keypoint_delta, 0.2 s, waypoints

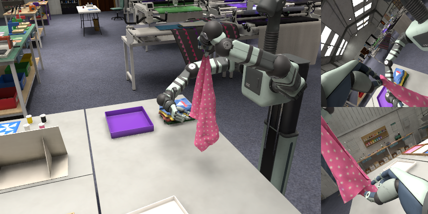R 128 638 1203, 92 21 -34, -35 0 -94, 12, tips 13 22 104, 12 57 106, 5 36 62, -9 33 56. L 184 312 1153, -2 93 38, 6 38 -92, 0, tips 14 -33 104, 15 -44 104, 6 -38 53, -8 -36 47. Base. Camera 893, -1 44 90, 100 3 0

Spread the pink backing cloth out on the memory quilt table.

R506500496502500505499499497t500500500i500500500m500500500r500500500 L500500500500500500500500500t500488495i501509496r500501501 B500500500
